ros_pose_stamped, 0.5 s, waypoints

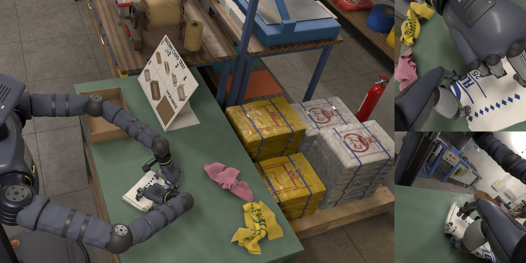R 513 -147 868, -17 31 -93, -58 74 35, 50, tips 15 14 124, 24 79 125, 6 79 126, -10 41 66, -21 39 59. L 614 -69 868, -15 33 -93, -57 74 36, 50, tips 15 -14 125, 24 -79 126, 6 -80 126, -10 -40 66, -21 -39 60. Base. Camera 226 -1037 2270, 33 62 -72, 93 -36 11
right_pose: {position: {x: 0.5133, y: -0.1471, z: 0.8682}, orientation: {x: 0.315, y: -0.932, z: -0.178, w: 0.033}}
right_gripper: {position: 0.0505}
right_thumb: {thumb_x: 0.0152, thumb_y: 0.0140, thumb_z: 0.1241}
right_index: {index_x: 0.0237, index_y: 0.0794, index_z: 0.1252}
right_middle: {middle_x: 0.0059, middle_y: 0.0795, middle_z: 0.1256}
right_ring: {ring_x: -0.0102, ring_y: 0.0405, ring_z: 0.0657}
right_little: {little_x: -0.0213, little_y: 0.0395, little_z: 0.0593}
left_pose: {position: {x: 0.6136, y: -0.0695, z: 0.8681}, orientation: {x: 0.308, y: -0.933, z: -0.185, w: 0.017}}
left_gripper: {position: 0.0504}
left_thumb: {thumb_x: 0.0151, thumb_y: -0.0140, thumb_z: 0.1247}
left_index: {index_x: 0.0241, index_y: -0.0793, index_z: 0.1257}
left_middle: {middle_x: 0.0062, middle_y: -0.0795, middle_z: 0.1256}
left_ring: {ring_x: -0.0096, ring_y: -0.0403, ring_z: 0.0661}
left_little: {little_x: -0.0213, little_y: -0.0394, little_z: 0.0596}
base: {forward: 0.0000, left: 0.0000, turn_left: 0.000}

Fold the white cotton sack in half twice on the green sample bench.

right_pose: {position: {x: 0.5499, y: -0.1946, z: 0.9001}, orientation: {x: 0.319, y: -0.947, z: -0.034, w: -0.015}}
right_gripper: {position: 0.0503}
right_thumb: {thumb_x: 0.0153, thumb_y: 0.0141, thumb_z: 0.1241}
right_index: {index_x: 0.0233, index_y: 0.0801, index_z: 0.1248}
right_middle: {middle_x: 0.0055, middle_y: 0.0802, middle_z: 0.1251}
right_ring: {ring_x: -0.0102, ring_y: 0.0400, ring_z: 0.0657}
right_little: {little_x: -0.0211, little_y: 0.0395, little_z: 0.0593}
left_pose: {position: {x: 0.6489, y: -0.1156, z: 0.9007}, orientation: {x: 0.319, y: -0.946, z: -0.040, w: -0.031}}
left_thumb: {thumb_x: 0.0151, thumb_y: -0.0141, thumb_z: 0.1247}
left_index: {index_x: 0.0240, index_y: -0.0795, index_z: 0.1257}
left_middle: {middle_x: 0.0061, middle_y: -0.0795, middle_z: 0.1256}
left_ring: {ring_x: -0.0096, ring_y: -0.0403, ring_z: 0.0659}
left_little: {little_x: -0.0212, little_y: -0.0393, little_z: 0.0599}
